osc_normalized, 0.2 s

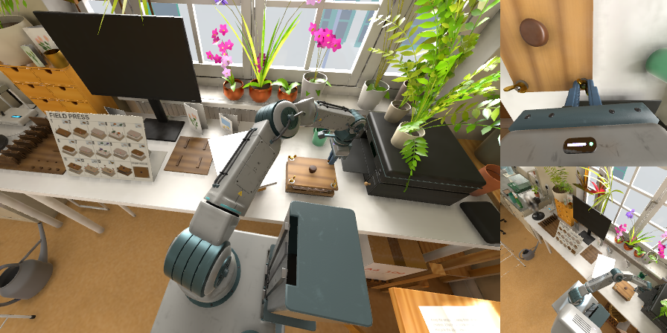R -333 -537 87, 0 0 -100, 9 -100 0, 15. Base. Head -80 53. Camera -64 76 773, 10 -60 -80, -99 -17 0

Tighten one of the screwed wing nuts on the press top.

[0.000, 0.000, 0.000, 0.000, 0.000, 0.000, 1.00, 0.000, 0.000, 0.000, 0.000, 0.000]
